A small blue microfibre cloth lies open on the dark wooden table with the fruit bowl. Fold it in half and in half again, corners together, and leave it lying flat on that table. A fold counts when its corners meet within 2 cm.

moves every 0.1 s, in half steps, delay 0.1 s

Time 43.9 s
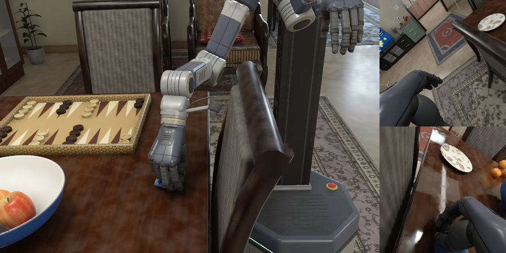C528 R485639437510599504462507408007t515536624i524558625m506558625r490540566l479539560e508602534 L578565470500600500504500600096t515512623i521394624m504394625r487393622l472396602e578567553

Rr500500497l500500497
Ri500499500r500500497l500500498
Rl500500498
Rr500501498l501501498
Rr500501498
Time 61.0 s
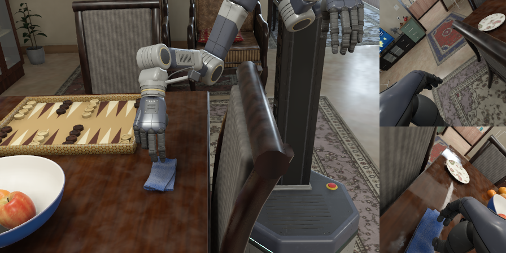C528 R474626453500600500493500400030t515524624i524569625m506569625r490540566l479539559e506604542 L578565470500600500504500600096t515512623i521394624m504394625r487393622l472396602e578567553

R502500500500482500500t500503500i500497500m500497500
R502502500500460500500t500501500i499500500m501500500
R502504500500440500500t500502500i500497500m500498500
R502506500500424500500i500499500m500500501
R502510498500418500500i500499500m500499500r500500499
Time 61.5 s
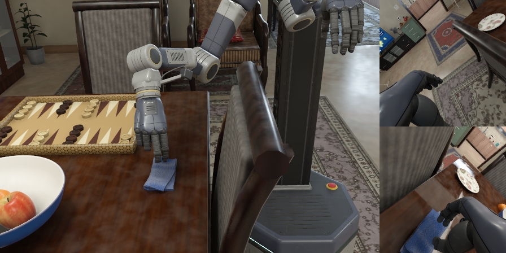C528 R474627452500600500521500402028t515526624i523568625m506568625r490540566l479539559e502601540 L578565470500600500504500600096t515512623i521394624m504394625r487393622l472396602e578567553

R502514498498418500500r499500500
R502520498498418500500t500501500r500500499
R504526499500420500500r500500501
R502530500500430502500r501500500
R500532502500444502500i500499500m500499500r500500499l500500499
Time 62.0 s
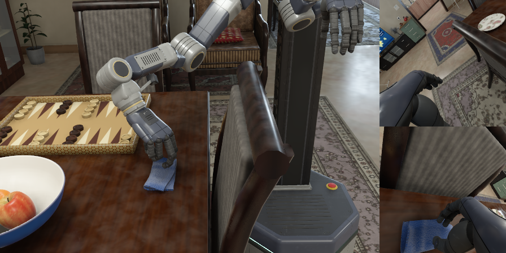C528 R474631451500600500584500445025t515527624i523567625m506567625r490540565l479539559e492585526 L578565470500600500504500600096t515512623i521394624m504394625r487393622l472396602e578567553

R501530504500462500500
R501526504500480500500
R501518504500508500500r500500501l501500501
R500508502500536502500
R501504504500556502500e497568576
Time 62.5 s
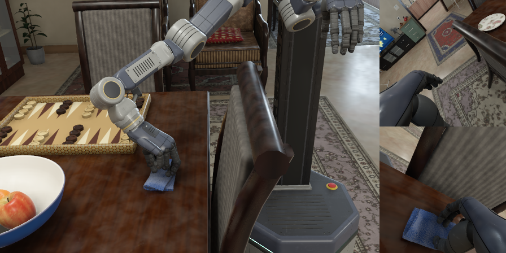C528 R474638451500600500595500470024t515527624i523566625m506566625r490540565l479539558e492575515 L578565470500600500504500600096t515512623i521394624m504394625r487393622l472396602e578567553

R503502504498568500500r500500501
R503502504498572498500
R502502502500574498500
R502502502500574500500m500500501
R502502502500574500500i501501501
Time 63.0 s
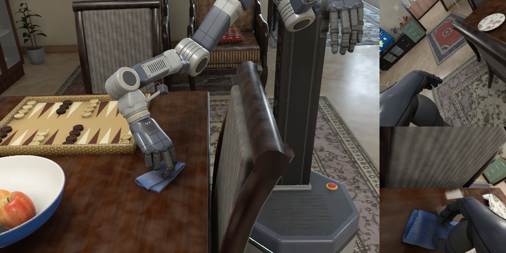C528 R474638451500600500561500421024t515527624i523566625m506566625r490540566l479539559e496594534 L578565470500600500504500600096t515512623i521394624m504394625r487393622l472396602e578567553

R502502502500574500500
R500502502498574500500
R500504502498574500500i500501500
R500504502500574500500
R502502502500574500500t500500501e532518508
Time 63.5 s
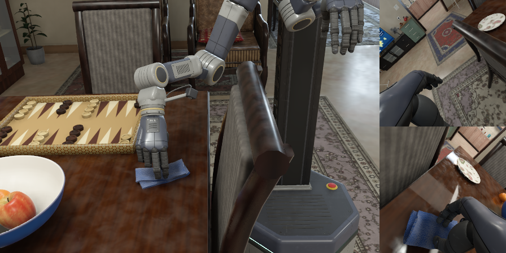C528 R474638451500600499496499400024t515527624i524566626m506566626r490540566l479539559e509606543 L578565470500600500504500600096t515512623i521394624m504394625r487393622l472396602e578567553

R502502502500572500500i500502500
R500502502500562500500
R500500502500550502500
R502488502500528502500
R502474502500506500500t500499500m499500500
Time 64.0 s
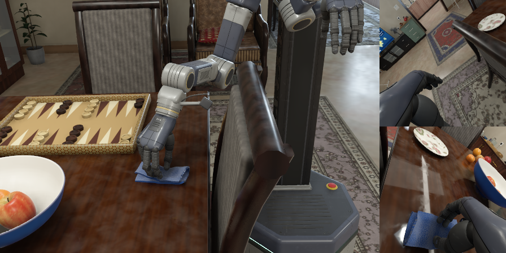C528 R474638451500600500438500422024t515528625i524567625m506566626r490540566l479539559e516609543 L578565470500600500504500600096t515512623i521394624m504394625r487393622l472396602e578567553

R500470502500480500500i499500500m500500499
R502476502500456500500t500500499i500499500
R504486501500436500500i500499500
R504494499500422500500
R504496499500416500500
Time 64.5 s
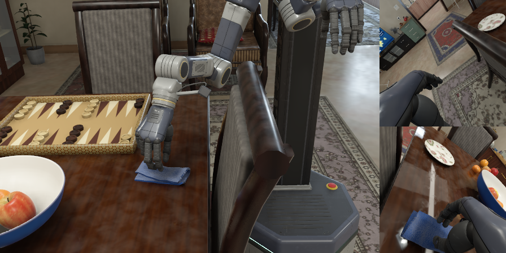C528 R474632451500600500463500407024t515527624i524567626m506566625r490540566l479539559e512607543 L578565470500600500504500600096t515512623i521394624m504394625r487393622l472396602e578567553

R504498499500414500500
R504498499500414500500e440454475
R504498499498414500500
R504498499498414500500
R506500499500418500500
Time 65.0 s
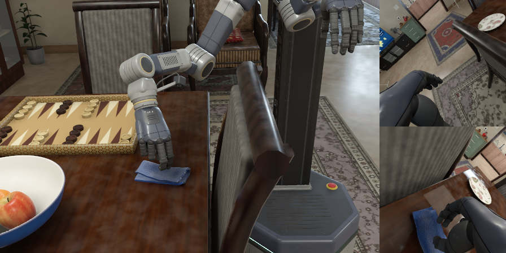C528 R475631451499600500542500409024t515527624i524566626m506566625r490540566l479539559e498597538 L578566470500600500504500600096t515512623i521394624m504394625r487393622l472396602e578567553

R504500499500434500500
R504498501500454500500
R502500502500476500500
hold
R502500502
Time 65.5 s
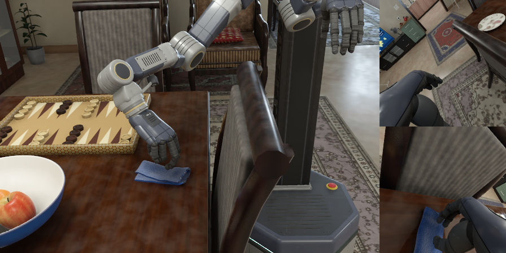C528 R475631450500600500582500443024t515527624i524566626m506566625r490540566l479539559e492585526 L578565470500600500504500600096t515512623i521394624m504394625r487393622l472396602e578567553

hold
Rt500495500i500504500m500505500
R502506502500496500500t500494500i500506500m500506500
R502510502500492500500
R502510502498490500500
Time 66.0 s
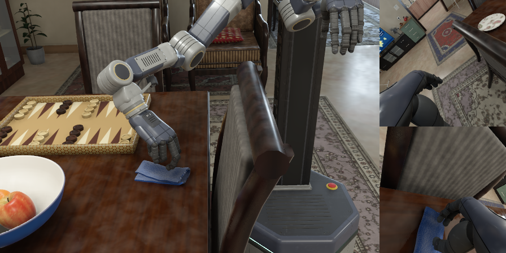C528 R475632450500600500584500445033t515523624i524571626m506571625r490540566l479539559e492584525 L578565470500600500504500600096t515512623i521394624m504394625r487393622l472396602e578567553

R503512504498490500500
R505512503500490500500
R504510501500490502500
R504510501500492502500
R502512502500492500500
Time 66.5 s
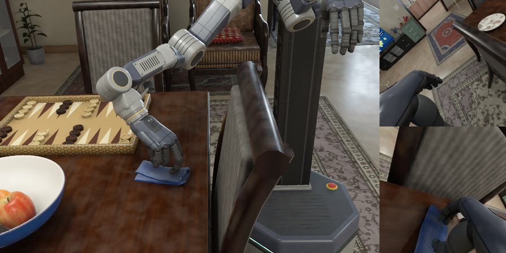C528 R476635450500600500588500453036t515522624i524572626m506572625r490540566l479539559e492583523 L578565470500600500504500600096t515512623i521394624m504394625r487393622l472396602e578567553

R502512502
R502510502
R502512502
R502512502
R500512502
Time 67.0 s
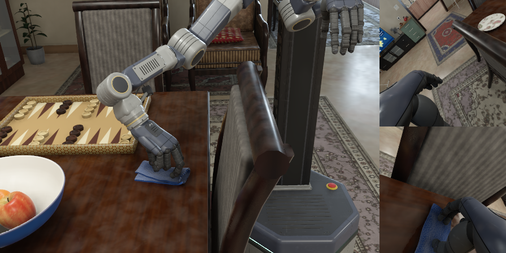C528 R476638450500600500590500456036t515522624i524572626m506572625r490540566l479539559e492582521 L578565470500600500504500600096t515512623i521394624m504394625r487393622l472396602e578567553

R500512502
R502500502m500500501
hold
R500504502
hold
